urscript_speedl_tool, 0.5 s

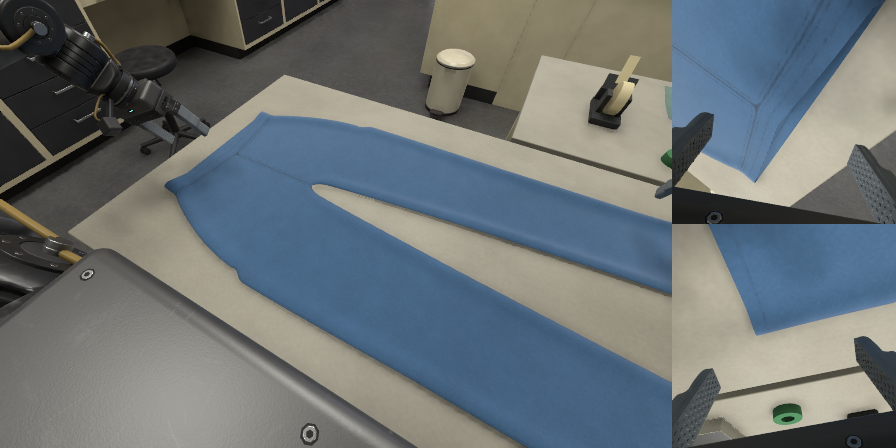R 643 402 360, 21 91 36, -87 0 50, 110. L -329 408 568, 47 85 22, -87 40 30, 110. Base. Head 30 52. Camera 494, 0 79 62, 100 0 0

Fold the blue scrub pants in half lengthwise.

speedl(in_tool([0.000, 0.000, 0.000, 0.00, 0.00, 0.00]), a=5) # right
rq_move(0) # right
speedl(in_tool([-0.097, -0.077, 0.137, 0.26, -0.13, 0.21]), a=5) # left
rq_move(0) # left
set_base([0.000, 0.000, 0.000])
set_head([0.00, 0.00])
